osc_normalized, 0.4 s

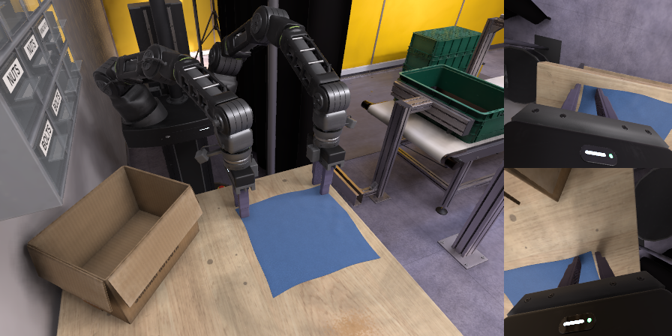R 631 40 14, 4 1 -100, -100 3 -4, 34. L 633 273 14, 2 0 -100, 100 -2 2, 34. Camera 1176 -117 592, -74 26 -62, 35 94 -3

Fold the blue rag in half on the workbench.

[0.000, -0.001, -0.019, 0.000, 0.000, 0.000, 0.39, -0.004, -0.003, -0.017, 0.000, 0.000, 0.000, 0.38]
